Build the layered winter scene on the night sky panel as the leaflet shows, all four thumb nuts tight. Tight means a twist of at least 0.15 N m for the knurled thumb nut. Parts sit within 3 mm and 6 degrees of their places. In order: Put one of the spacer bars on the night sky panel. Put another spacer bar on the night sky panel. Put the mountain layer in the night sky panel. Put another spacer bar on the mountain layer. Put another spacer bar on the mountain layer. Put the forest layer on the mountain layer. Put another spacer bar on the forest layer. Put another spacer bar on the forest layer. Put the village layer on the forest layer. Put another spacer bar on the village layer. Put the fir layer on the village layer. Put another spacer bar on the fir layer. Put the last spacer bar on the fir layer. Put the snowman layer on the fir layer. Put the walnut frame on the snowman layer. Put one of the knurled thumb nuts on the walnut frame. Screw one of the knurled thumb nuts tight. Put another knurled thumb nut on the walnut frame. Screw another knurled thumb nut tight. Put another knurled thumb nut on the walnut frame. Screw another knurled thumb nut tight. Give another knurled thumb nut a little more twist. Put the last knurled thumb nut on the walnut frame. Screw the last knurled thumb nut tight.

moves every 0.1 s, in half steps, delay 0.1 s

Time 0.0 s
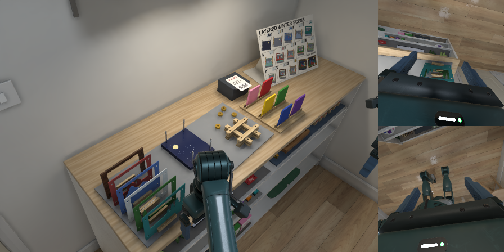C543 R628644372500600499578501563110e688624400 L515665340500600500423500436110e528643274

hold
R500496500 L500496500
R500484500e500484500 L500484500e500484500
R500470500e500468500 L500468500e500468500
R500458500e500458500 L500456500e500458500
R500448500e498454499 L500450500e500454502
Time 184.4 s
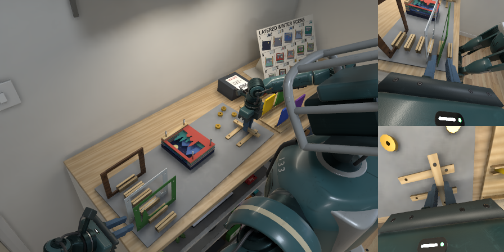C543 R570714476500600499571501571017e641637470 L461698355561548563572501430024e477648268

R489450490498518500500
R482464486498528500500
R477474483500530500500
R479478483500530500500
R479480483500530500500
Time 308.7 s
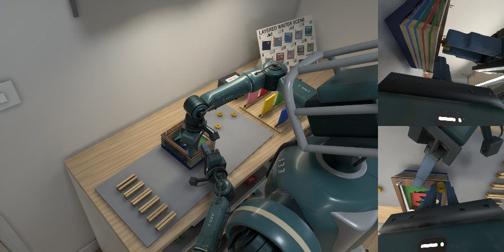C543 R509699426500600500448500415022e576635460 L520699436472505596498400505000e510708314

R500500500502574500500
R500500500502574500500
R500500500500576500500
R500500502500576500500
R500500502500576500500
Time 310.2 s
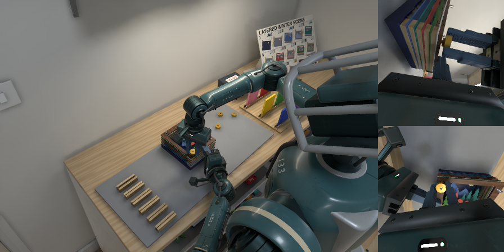C543 R510700426501600500411501545027e576635460 L520699436472505596498400505000e510708314

hold
hold
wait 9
R499502502500494500500
R499502502500472500500
R500500500500450500500
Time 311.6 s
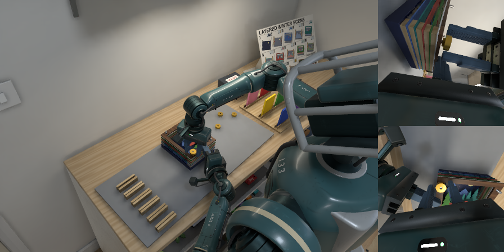C543 R509700426501600500409501541035e576635460 L520699436472505596498400505000e510708314

R500500500500440500500
R500502502498440500500
R500502502498440499500
R499500502500440498500
R498500500500440500500
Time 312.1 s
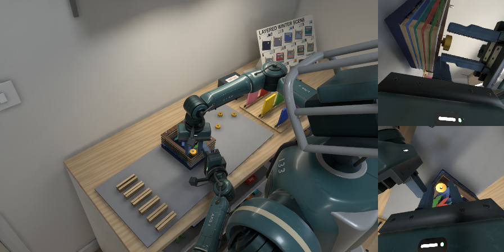C543 R509700427501600500401501486035e576636460 L520699436472505596498400505000e510708314

R500500500500440500500
R500500500500440500500
R498500500498438500500
R500502502498440500500
R500502502500440500500
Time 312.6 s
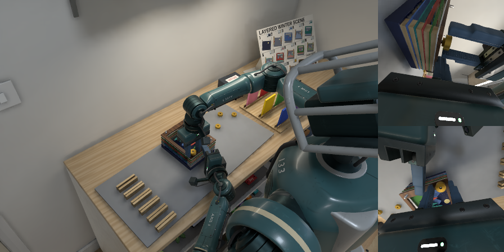C543 R509699426501600500425501433035e576636460 L520699436472505596498400505000e510708314

R500500500500440500500
R498500500500440500500
R500500500500440500500
R500500500500440500500
R500502502498440500500
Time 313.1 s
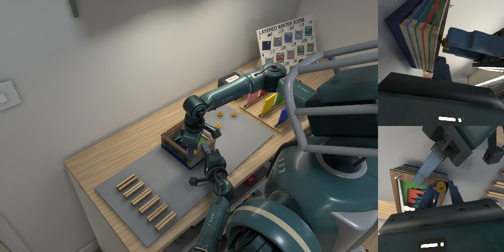C543 R509699426501600501474501403035e576637460 L520699436472505596498400505000e510708314

R499502502498438500500
R498500500500440500500
R500500500500440500500
R500502500500440500500
R500502502500440500500
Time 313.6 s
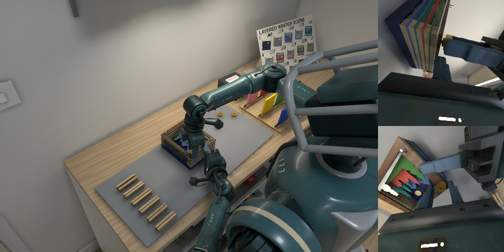C543 R509699426500600500531500405035e576637460 L520699436472505596498400505000e510708314

R498502500500440498500
R498500500500440498500
R500500500498440500500
R500500502498440500500
R500502502500446500500
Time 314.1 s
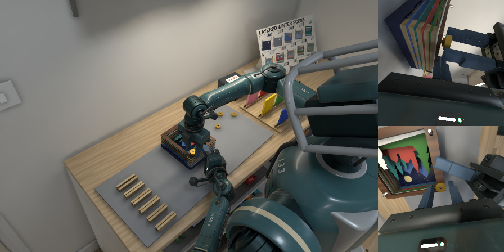C543 R510699426501600500578500438035e576638460 L520699436472505596498400505000e510708314

R500502500500468500500
hold
hold
hold
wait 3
R499500502500500500496
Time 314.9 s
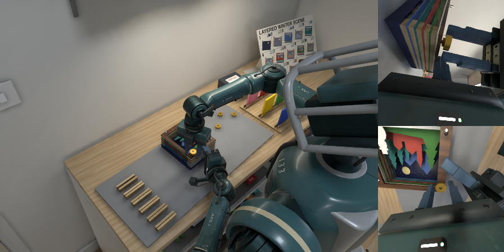C543 R510700426501600500589500455035e576638460 L520699436472505596498400505000e510708314

hold
R500500500500500500496
hold
R500500500500500500496
hold
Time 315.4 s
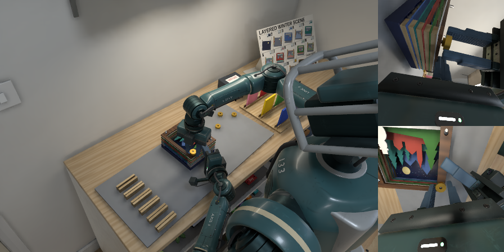C543 R510699426501600500589500455029e576638460 L520699436472505596498400505000e510708314

R499502502500500500496
hold
R500502502500500500496
hold
hold
hold
R500502500
hold
hold
hold
hold
hold
R498500500
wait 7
R500500500500508500500
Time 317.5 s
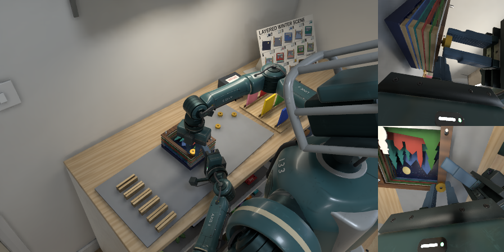C543 R510699426500600500589500455022e576638460 L520699436472505596498400505000e510708314

R500500500500536500500
R500500500500564500500
R498500500500576500500
R498500500500578500500
R498500500500578500500
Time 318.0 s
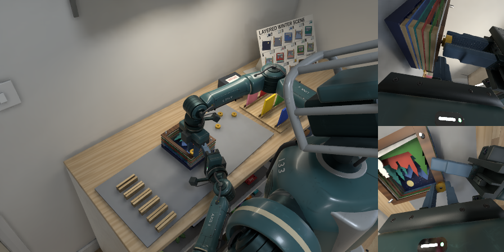C543 R509699426501600500558500418022e576638460 L520699436472505596498400505000e510708314

R500500500500578500500
R500500502502578500500
R500500502502578500500
R500500500502578500500
R500500500500576500500
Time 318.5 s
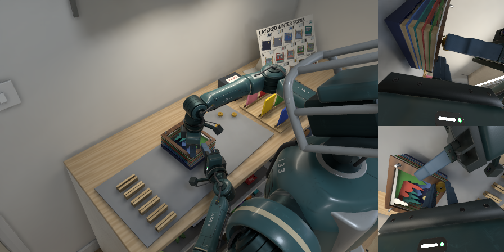C543 R509699426501600500486500401022e576638460 L520699436472505596498400505000e510708314

R500500500500578500500
R500500502500578500500
R500500502502578500500
R500500502502578500500
R500500500500578500500
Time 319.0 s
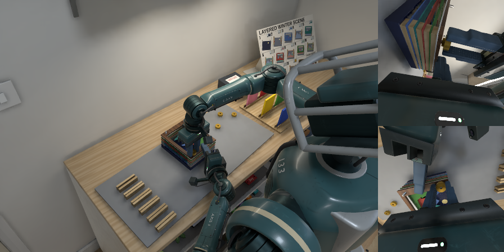C543 R509699426501600500423501437022e576639460 L520699436472505596498400505000e510708314

R500500500500578500500
R500500502500578500500
R500500502500576500500
R500500502502578500500
R500500500502578500500
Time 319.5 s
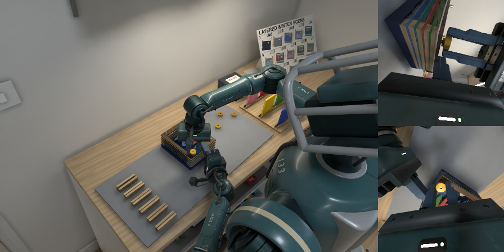C543 R509699426501600500400501506022e576639460 L520699436472505596498400505000e510708314

R500500500500570500500
R500500500500542500500
hold
hold
R500500500500500500514
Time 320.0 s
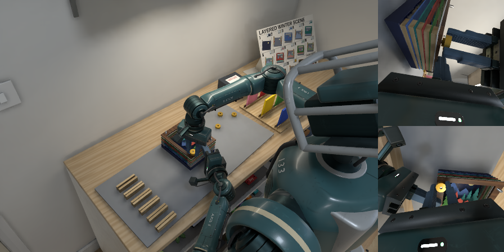C543 R510700427501600500411501545022e576639460 L520699436472505596498400505000e510708314

R500500500500500500513
hold
hold
hold
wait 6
R499502502500494500500
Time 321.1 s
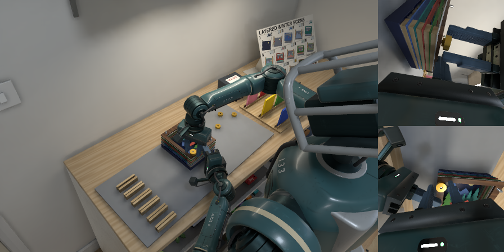C543 R510699426501600500411500545035e576639460 L520699436472505596498400505000e510708314

R499502502500472500500
R500502500500450500500
R500500500500440500500
R500500500498440500500
R499500502498440499500
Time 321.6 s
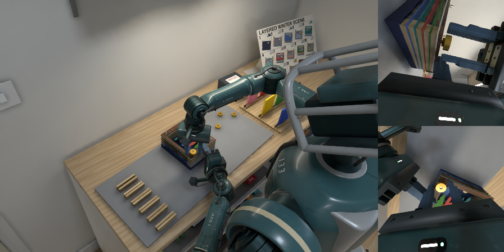C543 R509699426500600500400500509035e576639460 L520699436472505596498400505000e510708314

R499502502500440498500
R500500500500440500500
R500500500500440500500
R500500500500440500500
R500502500500440500500
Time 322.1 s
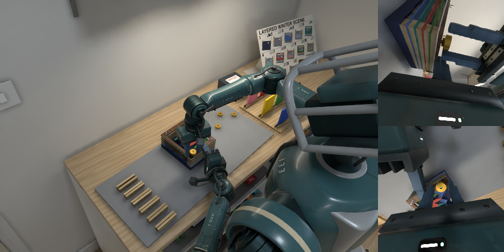C543 R509699426501600500412501453035e576639460 L520699436472505596498400505000e510708314

R500502500498440500500
R500500500498440500500
R500500502500440500500
R500500502500440500500
R498502500500440500500
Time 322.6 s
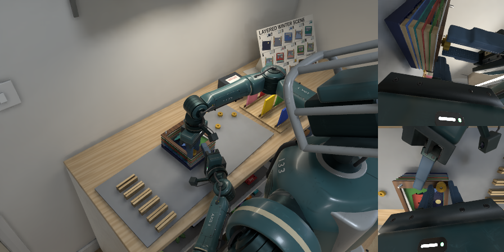C543 R509699426501600500452501412035e576639460 L520699436472505596498400505000e510708314

R498502500500440500500
R498502500500440500500
R500500500498440500500
R500500500498438499500
R500500502500440498500
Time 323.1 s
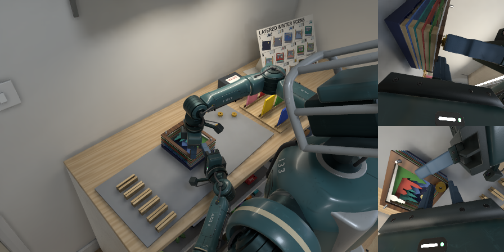C543 R509699426501600500508500400035e576640460 L520699436472505596498400505000e510708314

R499500502500440500500
R498500500500440500500
R500502500498440500500
R500502500498440500500
R499500502500440500500
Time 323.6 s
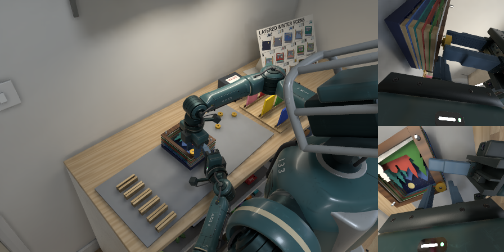C543 R510700426501600500562499421035e576640460 L520699436473505596498400505000e510708314

R498500500500440500500
R500502500500446500500
R500502502500468500500
hold
hold
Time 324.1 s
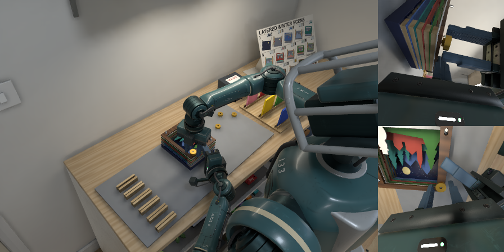C543 R510700426501600501589500455035e576640460 L520699436473505596498400505000e510708314

hold
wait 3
R500500500500500500496
hold
hold
R498500500500500500496
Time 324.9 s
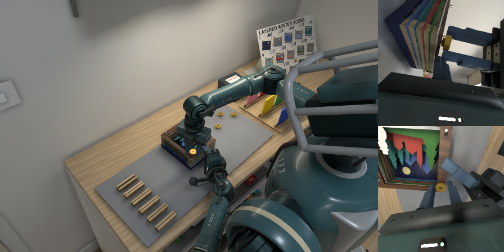C543 R510699426501600501589500454031e576640460 L520699436473505596498400505000e510708314

hold
R500502500500500500496
R500502502
R500502502498500500496
hold
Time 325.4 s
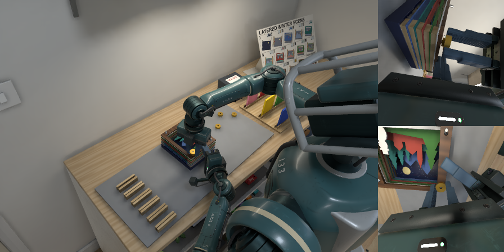C543 R510700426501600501589500454023e576640460 L520699436473505596498400505000e510708314

hold
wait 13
R500500500500506498500
R500500500500536498500
R500500500500566500500
R500500500500576500500
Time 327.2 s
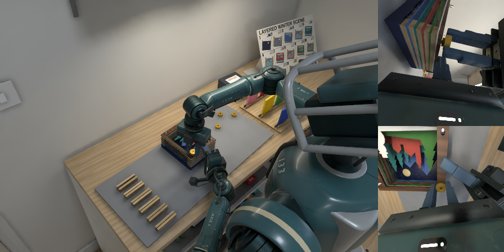C543 R510700426501600500583499444022e576640460 L520699436473505596498400505000e510708314

R500500500500578500500
R500500500502578500500
R500500500502578500500
R498500500500576500500
R498500500500576500500
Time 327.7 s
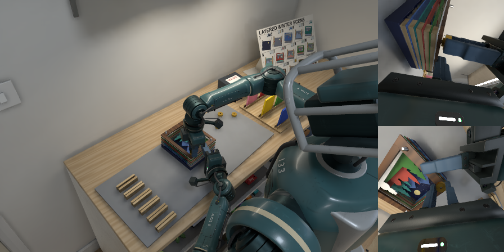C543 R509700426501600500523500403022e576640460 L520699436473505596498400505000e510708314

R500500500500578500500
R500500500500578500500
R498500500500578500500
R498500500502578500500
R498500500502578500500
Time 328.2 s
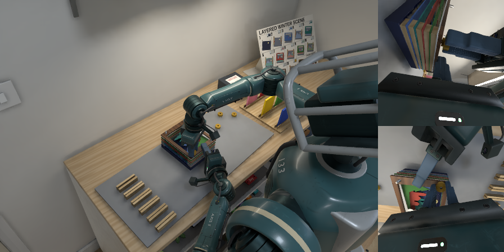C543 R509700426501600500451500413022e576641460 L520699436473505596498400505000e510708314

R500500502500578500500
R500500502500578500500
R500500502502578500500
R499500502502576500500
R499500502502576500500
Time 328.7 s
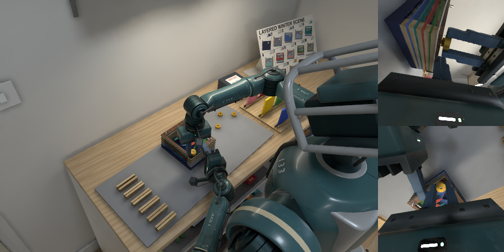C543 R509700426501600500405501470022e577642460 L520699436473505596498400505000e510708314

R499500502500580500500
R499500502500580500500
R500500502502570500500
R500500502502540500500
hold
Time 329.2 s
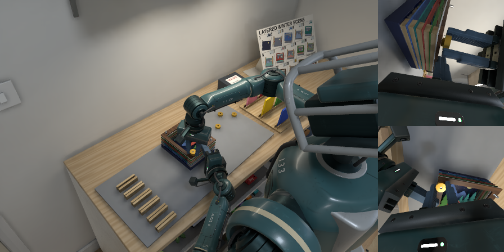C543 R510700426501600500408501540022e577642460 L520699436473505596498400505000e510708314

R500500502500502500500
hold
hold
R500500500500500500514
R500500500500500500513
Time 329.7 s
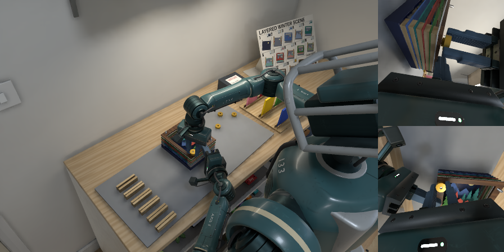C543 R510700427501600500411501546022e577642460 L520699436473505596498400505000e510708314

hold
hold
hold
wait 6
R499502502500494500500
R499502502500472500500
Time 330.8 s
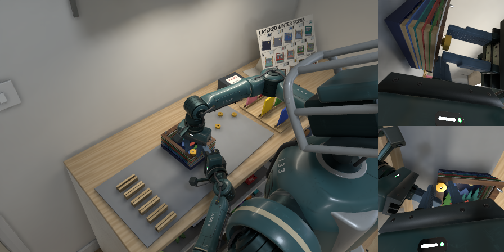C543 R510700426501600500411501545035e577642460 L520699436473505596498400505000e510708314

R500502500500450500500
R500500500500442500500
R500500502498440500500
R499500502498440499500
R498500500500440498500
